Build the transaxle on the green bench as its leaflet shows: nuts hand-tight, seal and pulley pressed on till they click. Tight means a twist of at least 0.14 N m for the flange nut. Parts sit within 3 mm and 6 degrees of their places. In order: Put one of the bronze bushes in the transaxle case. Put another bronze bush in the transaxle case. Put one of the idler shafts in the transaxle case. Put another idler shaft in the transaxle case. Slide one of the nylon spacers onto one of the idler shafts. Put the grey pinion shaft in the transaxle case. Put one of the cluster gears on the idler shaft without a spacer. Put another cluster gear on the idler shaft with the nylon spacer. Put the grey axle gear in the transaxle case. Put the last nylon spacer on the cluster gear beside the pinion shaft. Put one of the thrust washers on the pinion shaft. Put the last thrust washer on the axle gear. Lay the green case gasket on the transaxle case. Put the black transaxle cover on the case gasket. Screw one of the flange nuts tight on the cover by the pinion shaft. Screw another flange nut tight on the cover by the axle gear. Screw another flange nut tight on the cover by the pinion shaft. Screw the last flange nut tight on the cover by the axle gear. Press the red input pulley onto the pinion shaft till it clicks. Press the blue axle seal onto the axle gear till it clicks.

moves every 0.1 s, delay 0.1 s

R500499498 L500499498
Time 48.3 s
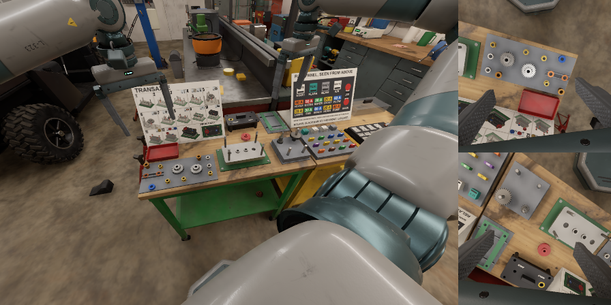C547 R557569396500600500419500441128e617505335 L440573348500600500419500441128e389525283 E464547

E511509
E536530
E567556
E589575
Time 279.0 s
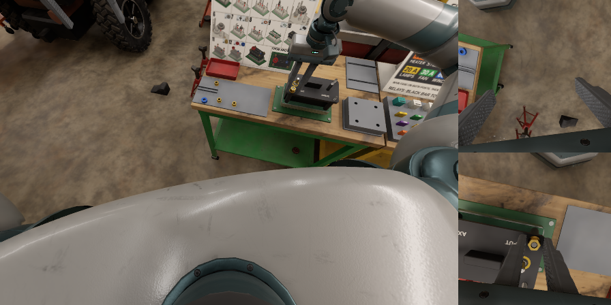C569 R560612357500600500400500509027e637556323 L409567373500600500401500483128e366519303 E490569

R499499499500428500500
R500499499500428500500
R500499499500429500500e500498501
R500499499500429500500
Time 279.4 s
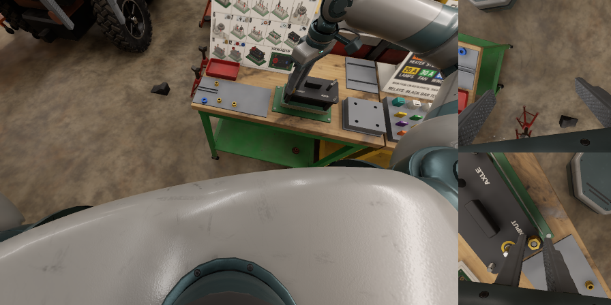C569 R560612357500600500425500434027e637557323 L409568373500600500401500483128e366519303 E490569

R500499499500429500500
R500499499500428500500
R500499499501428500500
R500499499501428500500
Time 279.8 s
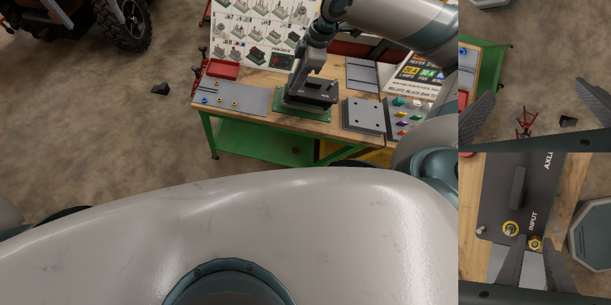C569 R560612357500600499505499400027e637556323 L409567373500600500401500483128e366519303 E490569

R500499499500428500500e500498501
R500499499500429500500
R500499499500429500500
R500499499500429500500
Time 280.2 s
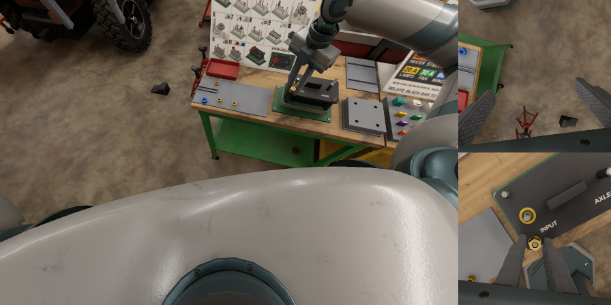C569 R560612357500600500569500428027e637556323 L409567373500600500401500483128e366519303 E490569

R500499499500428500500
R500499499500428500500
R500499499500432500500e500498501
R500499499500451500500
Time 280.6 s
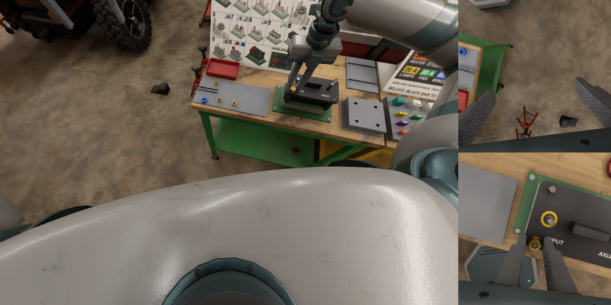C569 R560612357500600500600500499027e637556323 L409567373500600500401500483128e366519303 E490569

R500499499500473500500
hold
hold
hold
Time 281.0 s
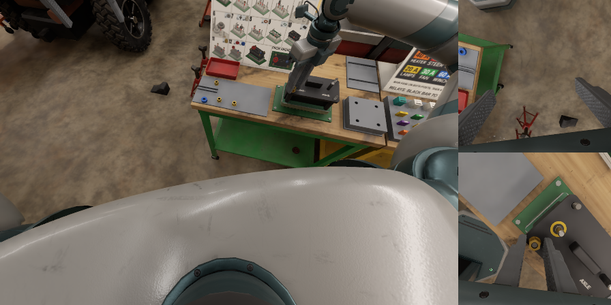C569 R560611357500600500591500541027e637554323 L409566373500600500401500483128e366518303 E490569

hold
R499500499500500500473
hold
hold
hold
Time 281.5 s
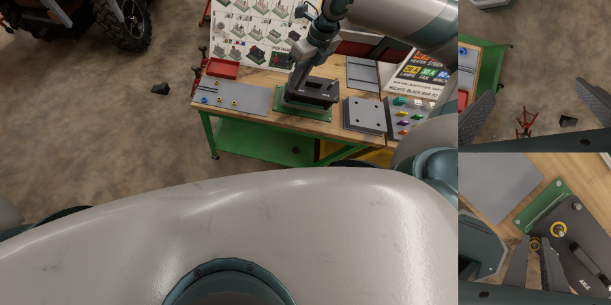C569 R560611357501600500591500542016e637554323 L409566373500600500401500483128e366518303 E490569

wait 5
R499500499500508501500
R499500499500516501500
R499500499500522500500
R499500499500524500500
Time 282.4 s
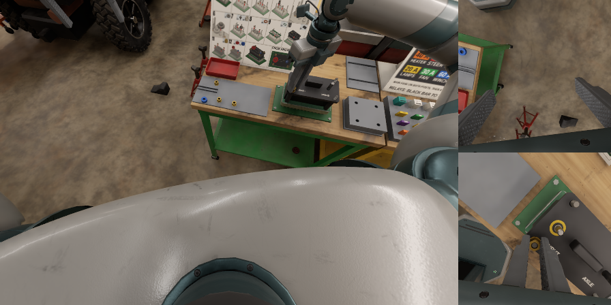C569 R560611357500600500595500532016e637554323 L409566374500600500401500483128e366518303 E490569

R499500499500525500500
R499500499500525500500
R499500499500526500500
R499500499500525500500
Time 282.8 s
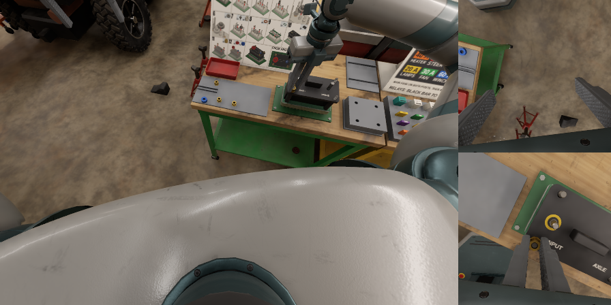C569 R560611357500600500600500506016e637555324 L409566374500600500401500483128e366518303 E490569

R499500498500526500500
R499500498500525500500
R499500498500526500500
R499500498500525500500
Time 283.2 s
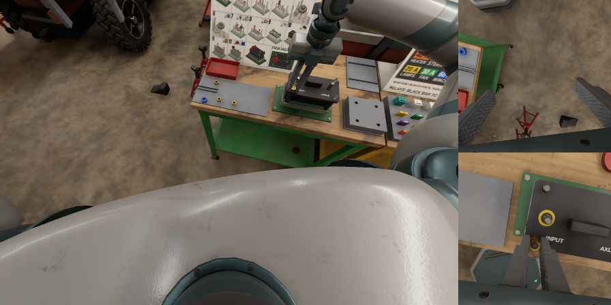C569 R560611357500600500597500477016e637555323 L409566374500600500401500483128e366518303 E490569

R499500498500525500500
R499500498500525500500
R499500498500526500500
R499500498500526500500e499498501
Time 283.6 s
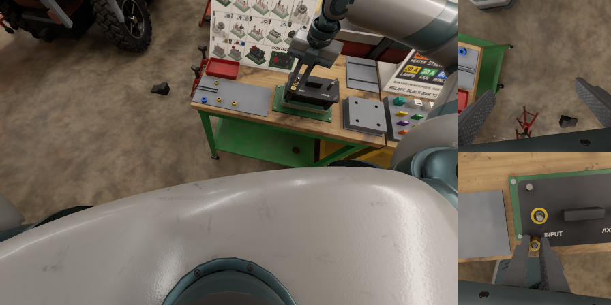C569 R560611357500600500587500451016e637555323 L409566373500600500401500483128e366518303 E490569

R499500498500526500500
R499500498500525500500
R499500498500525500500
R498500498500525500500
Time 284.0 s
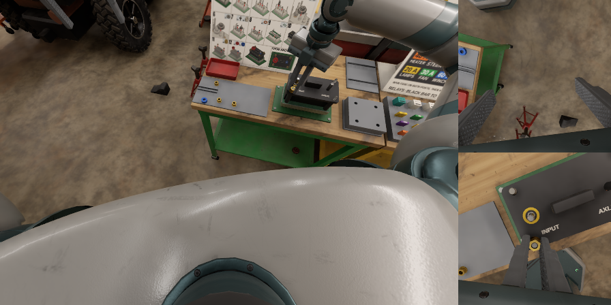C569 R560612357500600500567500426016e637555323 L409567373500600500401500483128e366519303 E490569

R498500498500525500500
R498500498500525500500
R498500498500526500500
R498500498500526500500
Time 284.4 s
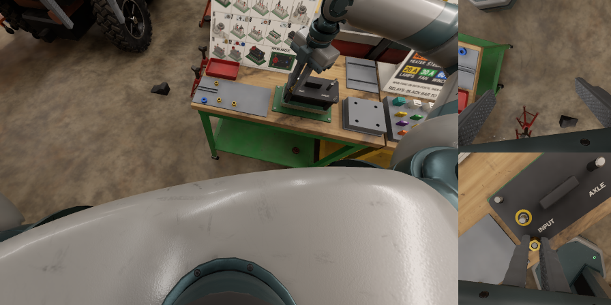C569 R560612357500600500547500412016e637555323 L409567373500600500401500483128e366519303 E490569

R498500498500526500500
R498500498500525500500
R498500499500525500500
R498500499500525500500
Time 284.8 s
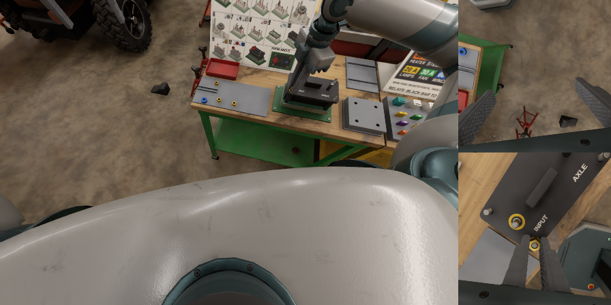C569 R560612357500600500517500401016e637556323 L409567373500600500401500483128e366519303 E490569

R498500499500525500500
R498500499500525500500
R498500499500525500500
R498501499500524500500
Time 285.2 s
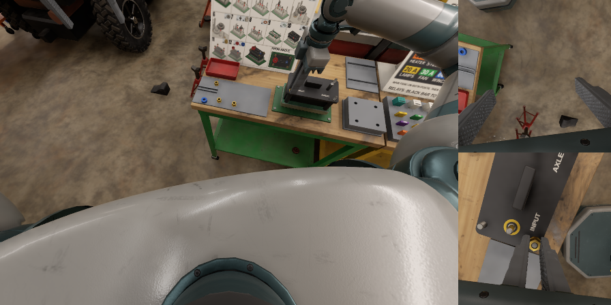C569 R560612357500600500493500400016e637556323 L409567374500600500401500483128e366519303 E490569

R498501499501518500500
hold
hold
R498500499500501500500
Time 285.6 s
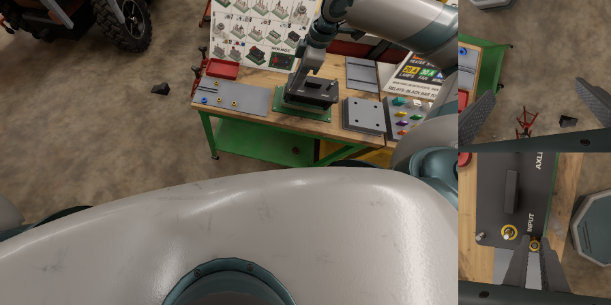C569 R560612357500600500474500403016e637557323 L409567374500600500401500483128e366519303 E490569

hold
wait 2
R498500499500508500500e500498501
R498500499500517500500
R498500499500523500500
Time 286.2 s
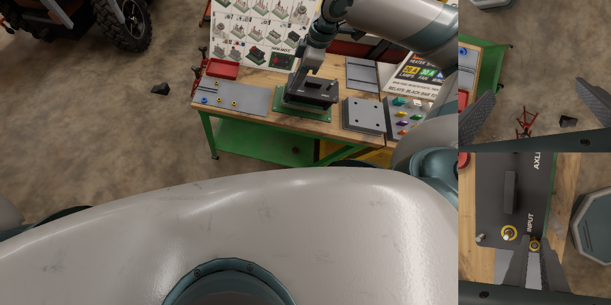C569 R560612357500600500467500405016e637556323 L409567374500600500401500483128e366519303 E490569

R498501499500525500500
R498501499500526500500
R499501499500526500500
R499501499500526500500
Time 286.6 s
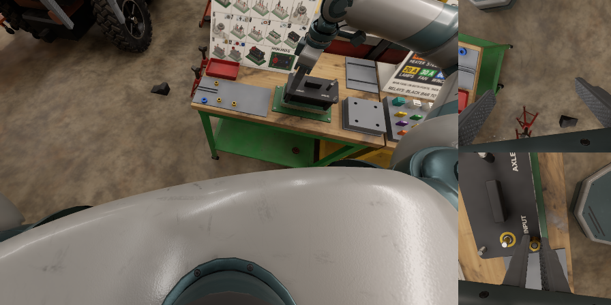C569 R560612357500600500445500416016e637556323 L409567374500600500401500483128e366519303 E490569

R499501499500526500500
R499501499500527500500
R498501499500525500500
R498501499500518500500
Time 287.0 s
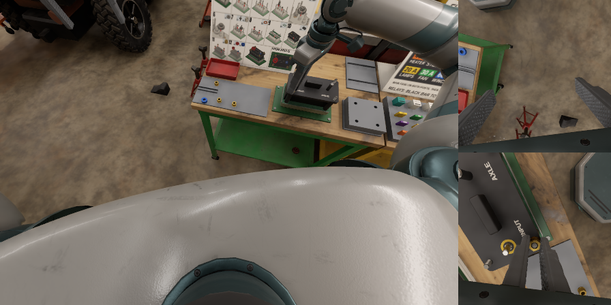C569 R560612357500600500423500436016e637557323 L409567374500600500401500483128e366519303 E490569

R498501499500510500500
hold
hold
hold
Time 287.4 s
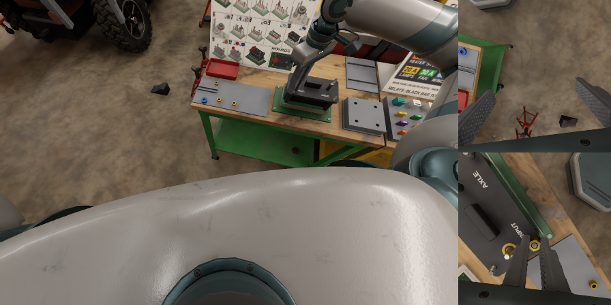C569 R560612357500600500416500446016e637557323 L409567374500600500401500483128e366519303 E490569

R499501499500508500500
R499501499500517500500
R499500499500523500500
R499500499500526500500
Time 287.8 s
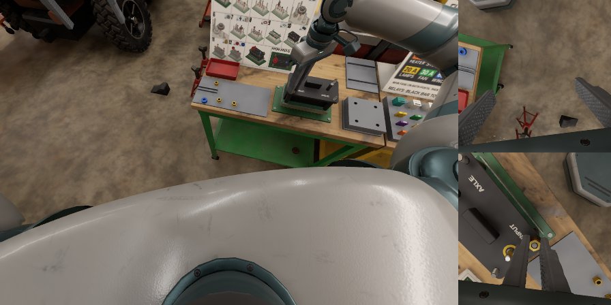C569 R560612357500600500411500455016e637557323 L409567374500600500401500483128e366519303 E490569

R499500499500526500500e500498501
R499500499500526500500
R499500499500526500500
R499500499500526500500
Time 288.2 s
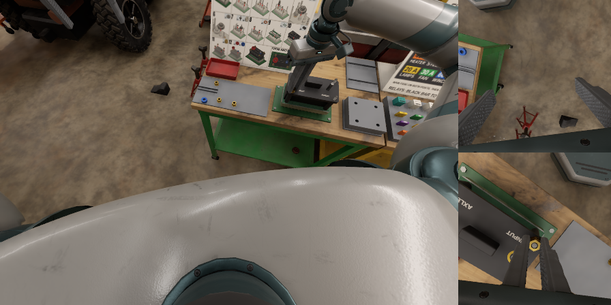C569 R560612357500600500402500482016e637556323 L409567374500600500401500483128e366519303 E490569

R499500499500526500500
R499500499500525500500
R499500499500519500500
hold
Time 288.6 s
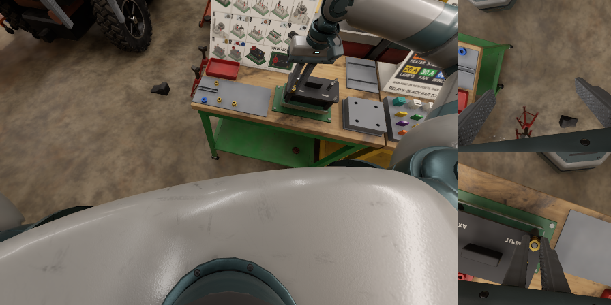C569 R560612357500600500401500510016e637556323 L409567374500600500401500483128e366519303 E490569

hold
hold
hold
R499500500500508500500
R500500500500516500500
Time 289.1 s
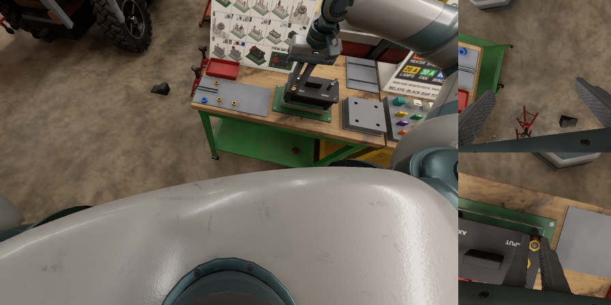C569 R560612357500600500401500516016e637556323 L409567374500600500401500483128e366519303 E490569

R499500499500523500500
R500500499500525500500
R500500499500526500500
R500500499500526500500
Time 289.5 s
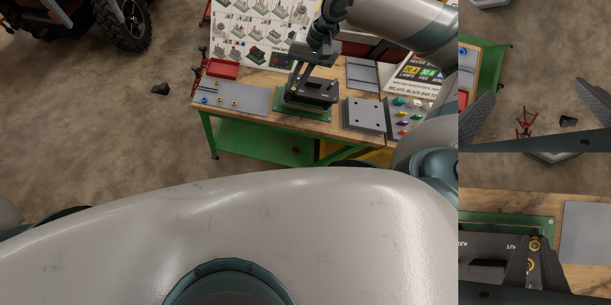C569 R560612357500600500407500536016e637557323 L409567374500600500401500483128e366519303 E490569

R500500499500527500500
R499500500500527500500
R499500500500527500500
R499500500500525500500
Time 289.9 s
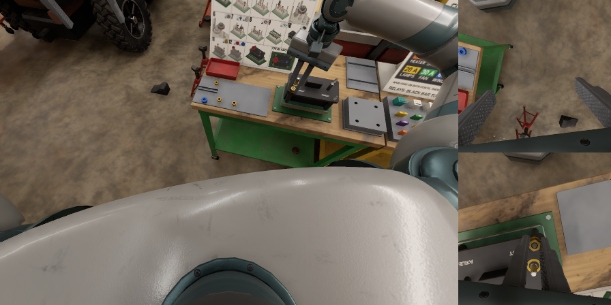C569 R560612357500600500421500561016e637557323 L409567374500600500401500483128e366519303 E490569

R499500500500518500500
hold
hold
hold
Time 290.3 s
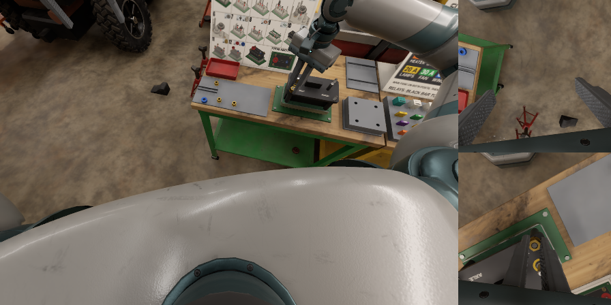C569 R560612357500600500437500577016e637557323 L409567374500600500401500483128e366519303 E490569

hold
R500500499500508500500
R500500500500516500500e499498501
R500500499500523500500
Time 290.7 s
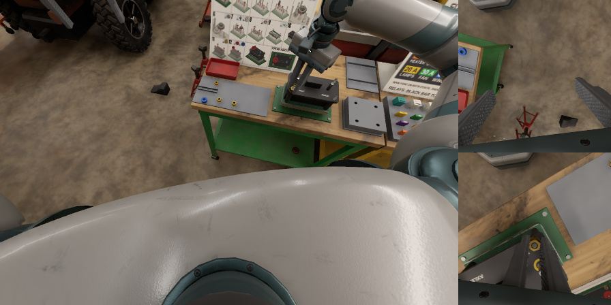C569 R560612357500600500440500580016e637557323 L409567374500600500401500483128e366519303 E490569

R500500499500526500500
R500500499500526500500
R500500499500526500500
R500500499500526500500
